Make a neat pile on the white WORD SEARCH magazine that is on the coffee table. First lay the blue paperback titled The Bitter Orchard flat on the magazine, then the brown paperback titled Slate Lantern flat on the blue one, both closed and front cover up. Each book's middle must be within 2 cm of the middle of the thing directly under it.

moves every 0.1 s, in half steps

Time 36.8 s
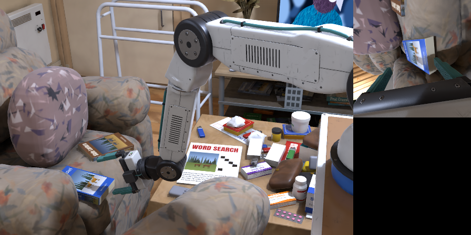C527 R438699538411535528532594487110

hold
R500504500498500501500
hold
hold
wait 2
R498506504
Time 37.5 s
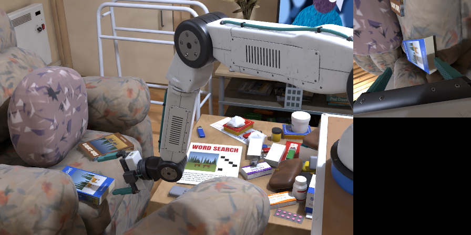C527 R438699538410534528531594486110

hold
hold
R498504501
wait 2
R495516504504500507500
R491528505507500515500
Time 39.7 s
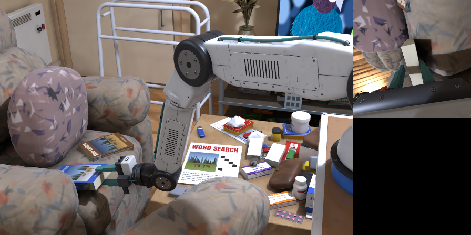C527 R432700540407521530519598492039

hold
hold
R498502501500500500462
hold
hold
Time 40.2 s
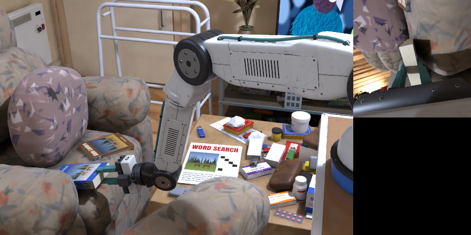C527 R432700539407521530519598492030

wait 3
R505480503502502509500
R515458508503506516500
R524456522502512514500
R534466534501520510500
R546480545498528504500
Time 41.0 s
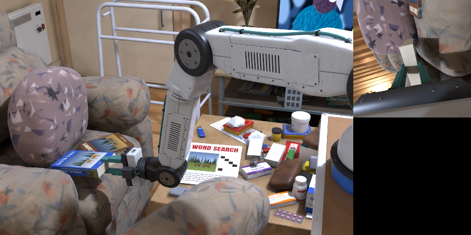C527 R437691543409513539510599492030

R552494556493534498500
R558500556492536496500
R561500554492536496500
R564504548492536496500
R567504546493534495500
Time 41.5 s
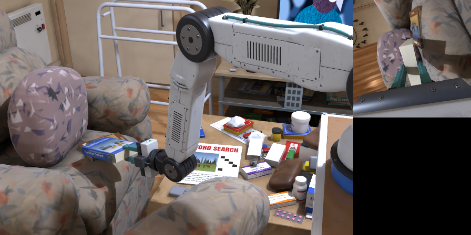C527 R454689557428520566509598481030

R572504542493534495500
R575504539492536496500
R575504536492536496500
R578504534493536495500
R581506528493536495500
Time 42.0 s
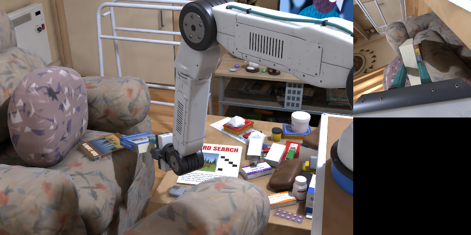C527 R475690567456529585506595470030

R582506523493536495500
R584506519493536495500
R584506516493536495500
R586506512493536495500
R586504506493536495500
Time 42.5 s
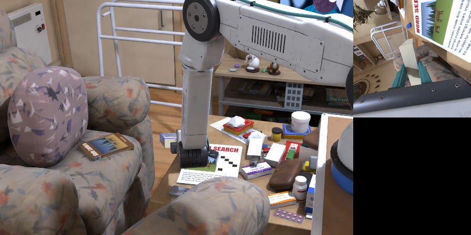C527 R499690571489538592499593462030

R585506502493534495500
R582506499493534495500
R570504496493530495500
R556504495495524497500
R531506497499514498500
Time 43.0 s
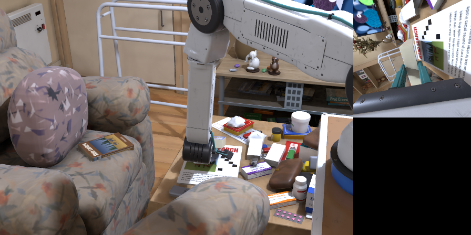C527 R520691570517544588491590457030

R508504501
hold
hold
R498514501
R497526500
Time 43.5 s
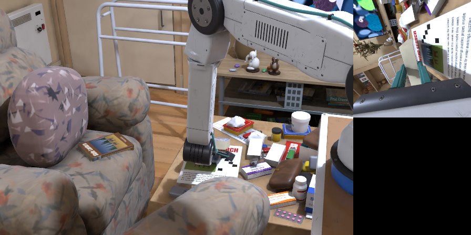C527 R521693570519544588490590457030

R497532500
R497530500
R497524500
R498516501500500500535
R500510503
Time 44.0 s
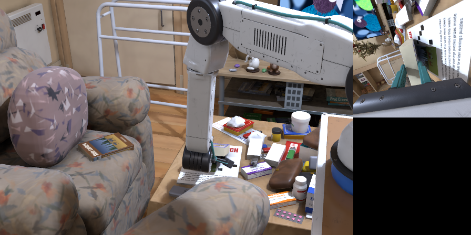C527 R520698570519544588490590457030

hold
hold
hold
hold
R500506500
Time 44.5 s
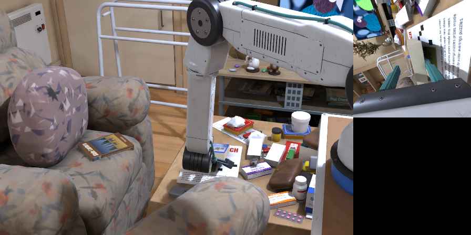C527 R521698570519544588490590457065

R499518498493500501500
R497532497487500503500
R499542498483500504500
R500548497480500504500
R499544498480500504500
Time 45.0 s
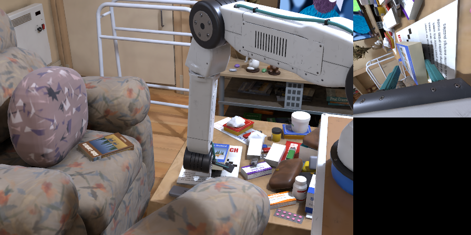C527 R520708569518557581488582445065

R496536498483500504500
R496524493
R498510488
R497504487
R495502488
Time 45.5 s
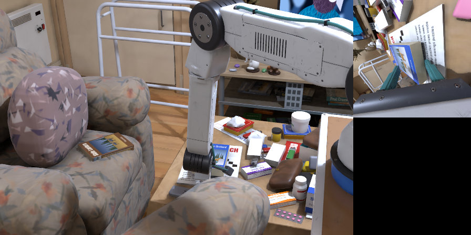C527 R520711566517561577487579440065

R498504491
hold
hold
hold
R498486494500500500504
R494468490500498500511
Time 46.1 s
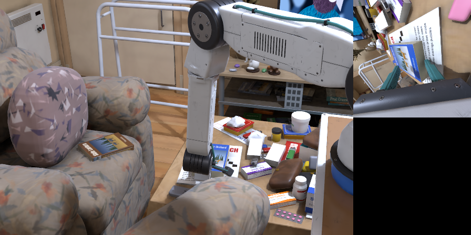C527 R519710564517561577487579440065

R483454496500496500500
R473450505501494502516
R451456523505486503500
R431468539508480504504
R416480549509476505500
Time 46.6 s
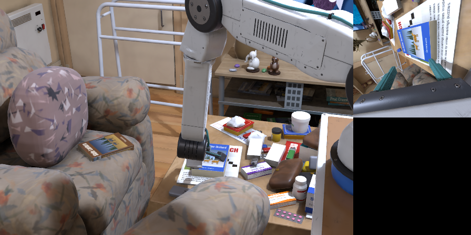C527 R509697568507558581492581442085

R406488553511474507504
R403494552512472505500
R403498550512472505505
R402498548511472507500
R399498545511470507504
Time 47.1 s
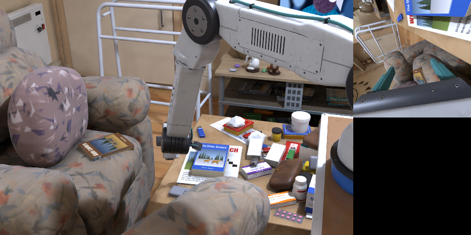C527 R482694582483549586501587451094

R400498542514470507500
R399500538514470507505
R397498536511470507500
R396498535511468507504
R395498533514468507500
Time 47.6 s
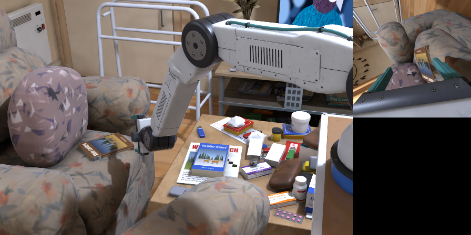C527 R454692593457537582509592463107

R398500528514470507503
R411500522511472507500
R429502518508478506500
R461504512505488503500
R487506506501494502500
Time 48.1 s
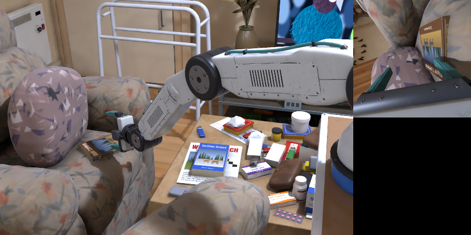C527 R434690598439528574512596474110

hold
hold
R495506504
hold
R494508505
hold
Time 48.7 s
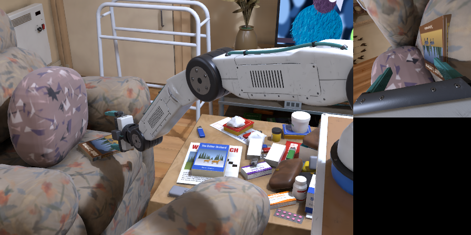C527 R434690598438528574512596474110

hold
hold
R492512509
R490518513498500501500
R490526516
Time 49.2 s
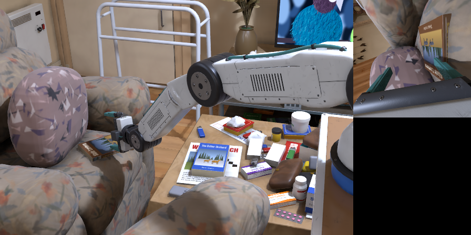C527 R433692599438528574512596474110

R487524519500500503500
R489526515
R489522512498500501500
R491520511
R494520508
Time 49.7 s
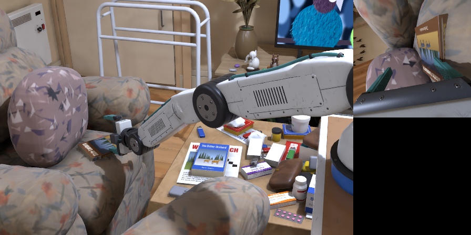C527 R432696601438528574510596473109

R498516504497498503500
R504518499495498507500
R511518491494500508500
R516518484494500505500
R520520480493500504500
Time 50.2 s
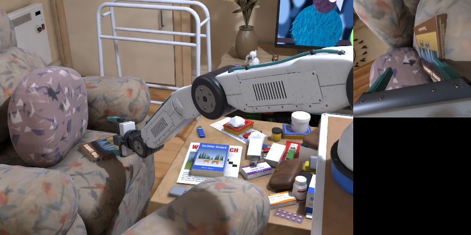C527 R434696598436526573505595471108

R523522478491500505500
R523522478492500506500
R522522476492500506500
R520522478
R517522480
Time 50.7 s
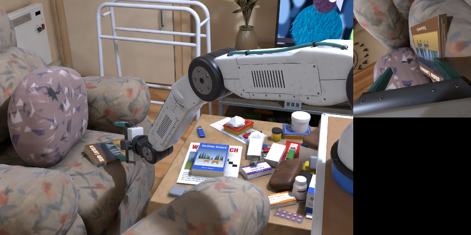C527 R441698591435527572501594466107

R511518485
R508518488
hold
hold
hold
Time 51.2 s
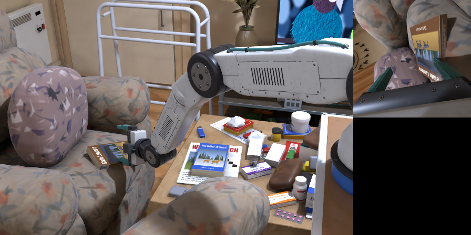C527 R443699589435526572500594466108

R500508500
R498504501
R497500503
R497494503498498501500
R498488501
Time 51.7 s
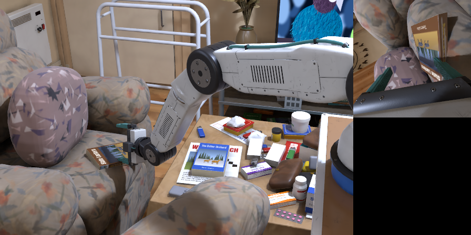C527 R443698588435527571501594465110

R501486502
R508494494
R517508486499500498500
R525520492495500494500
R529532504491500489500
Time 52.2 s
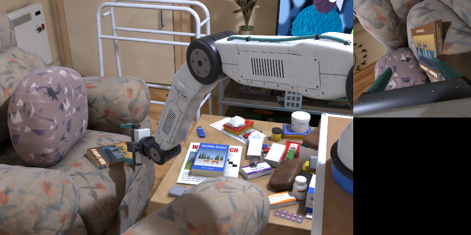C527 R447698586436531570503593463110

R534534521487500485500
R537532534485498482500
R532528536485498482500
R524524529487500485500
R513514518492500491500
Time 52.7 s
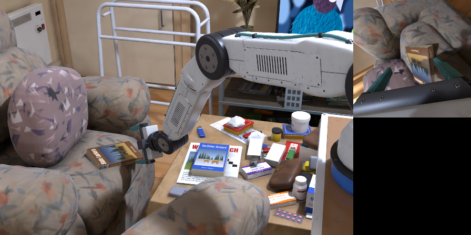C527 R456705593442549565517586452110

hold
hold
hold
R494518505504502505500
R489530509509504508500
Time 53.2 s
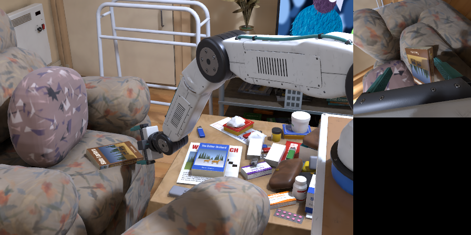C527 R456707593442547567516587453110

R488538510511504509500
R484532516508504509500
R484526518505502506500
R484518521
R485514520
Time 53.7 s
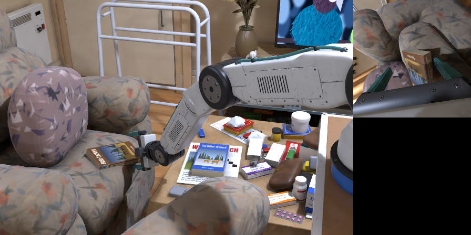C527 R452712597441540570511590458110

R486510517
R490506513
R493500511500500500485
R495498504504500502500
R497496497508500501461
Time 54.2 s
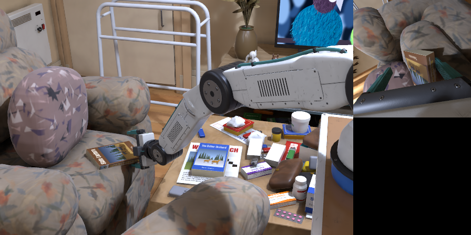C527 R451712598441538571510591460093

R499494496511502501500
R499494496511502504470
R498498494510502502500
R498498494510502502484
R499498496508500504500
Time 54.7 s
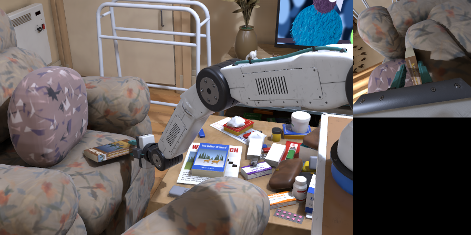C527 R452709596442530576508595469032

R500502497505500503500
R498502501504500502500
hold
hold
R497506503498500501468
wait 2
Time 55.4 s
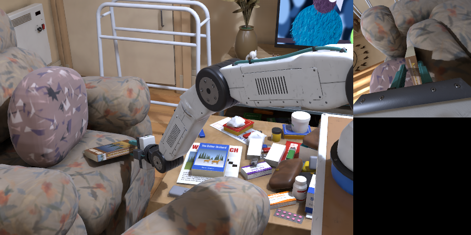C527 R452708595442527577507595471032

R497506505
hold
R498506504500500500500
hold
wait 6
R507484502500498500500
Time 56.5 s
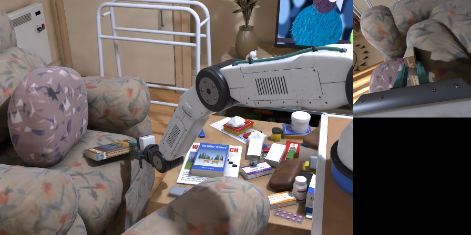C527 R452708595442528577508595471024

R520462502500496500500
R538452508500490500500
R556460508500484497500
R574468511499480496500
R587476511500476494500
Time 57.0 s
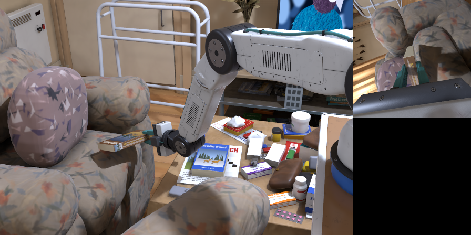C527 R468697596433530568515595473024

R593482511500472494500
R594488510499472493500
R596492508499474493500
R597494507499474496500
R597498507499474496500
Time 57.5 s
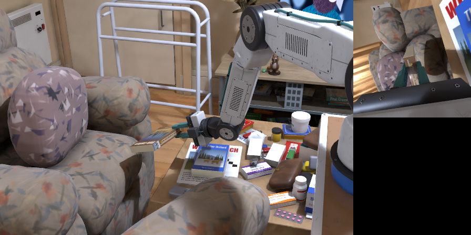C527 R495693596421536549529593478024

R599500506500474494500
R598500504500474494500
R600500505498474494500
R599500506498476494500
R596500506499478496500
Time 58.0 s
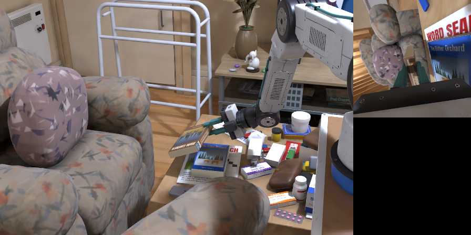C527 R522692596414542529540591486024

R582502504500480497500
R565502506500484497500
R537504503
R512504505498498501500
hold
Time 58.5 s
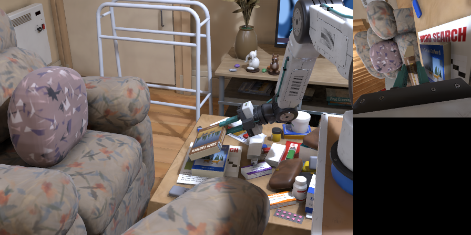C527 R534692596413544521543590490024

hold
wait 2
R498514504498498501500
R498528504498496501500
R498534504497496503500
R498532504
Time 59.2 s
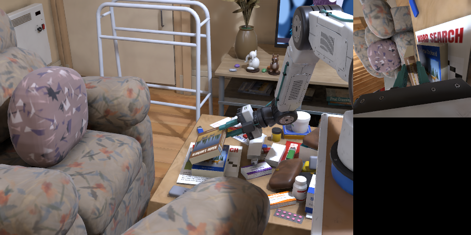C527 R534696596412544518543590490024

R500526506498498501500
R500520506500498500535
R500512506
hold
hold
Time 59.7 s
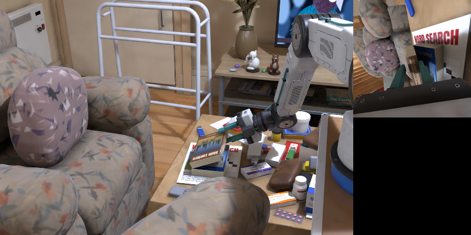C527 R533700595412544517543590490050

hold
hold
R498506507499500498500
R498514507497500490500
R498522507496500480500
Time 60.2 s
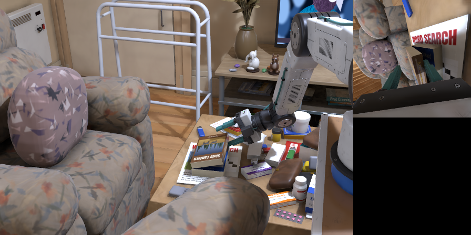C527 R533701595415549517548587489059

R498526507495500475500
R501524507495500475500
R507516505496500485500
R515508503498500494500
R518506503
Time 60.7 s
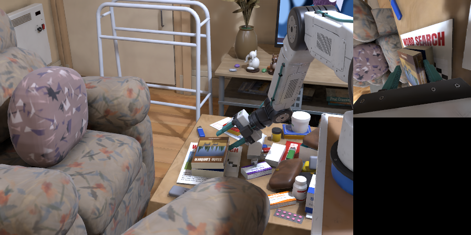C527 R535704595423562515560579486059

R517504504
R511504504
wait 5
R501504507
hold
R501506507
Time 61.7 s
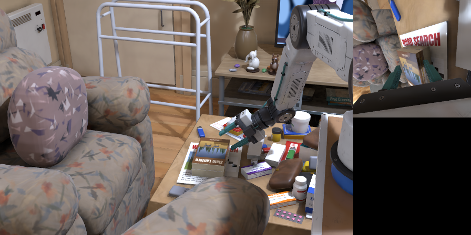C527 R537704595423562515560579486059

R501506507
hold
R501502507498500501503
R507488505
R513470503500500500516
